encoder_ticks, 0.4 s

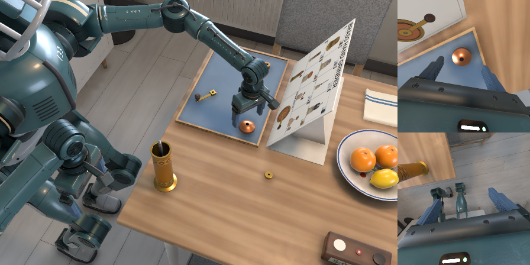R joints 107 60 -78 123 -68 107 -112, 340 -230 1020, 0 0 -100, 0 -100 0, 110. L joints 93 29 -107 54 102 -79 -15, 610 260 824, 0 -1 -100, -62 -78 1, 89. Torso joints 305. Base. Camera 727 -552 1843, -20 56 -81, 94 33 0
3266,2725,1157,3448,1278,3263,771,110,3101,2376,834,2659,3206,1154,1876,89,305,0,0,2048

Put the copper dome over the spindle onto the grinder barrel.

3266,2725,1157,3448,1279,3263,771,110,3098,2371,833,2646,3200,1154,1871,86,305,0,0,2048
